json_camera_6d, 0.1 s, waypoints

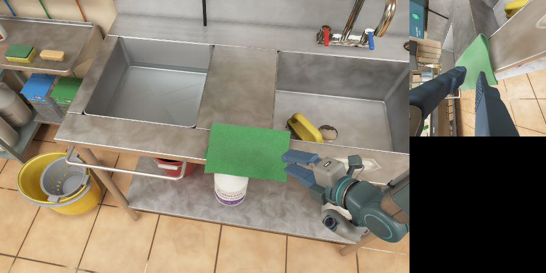R 212 75 744, -46 -24 85, 37 82 43, 25. Camera 1623, -4 -53 -85
{"arm": {"position": [0.212, 0.075, 0.744], "rotation": [0.803, -0.520, 0.291, 0.374, 0.820, 0.433], "gripper": 0.025}}

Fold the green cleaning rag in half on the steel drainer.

{"arm": {"position": [0.143, 0.104, 0.743], "rotation": [0.967, -0.234, 0.104, 0.160, 0.869, 0.468], "gripper": 0.025}}
